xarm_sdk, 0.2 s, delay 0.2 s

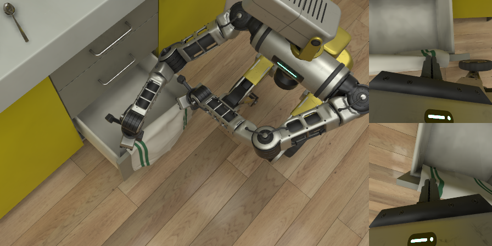R 542 -294 398, 7 -12 -99, -86 -50 0, 2. L 263 -265 397, -12 -44 -89, -96 29 -1, 2. Camera 829 137 1765, -33 -22 -92, -68 73 6
right.set_servo_cartesian([541.9, -293.6, 397.6, 179.9, -7.9, -59.9])
right.set_gripper_position(13)
left.set_servo_cartesian([262.6, -265.1, 397.3, -179.3, -26.9, -107.3])
left.set_gripper_position(13)

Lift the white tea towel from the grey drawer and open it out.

right.set_servo_cartesian([542.9, -295.0, 396.3, 179.9, -7.9, -59.9])
right.set_gripper_position(206)
left.set_servo_cartesian([260.7, -264.8, 394.3, -179.6, -26.8, -107.3])
left.set_gripper_position(16)
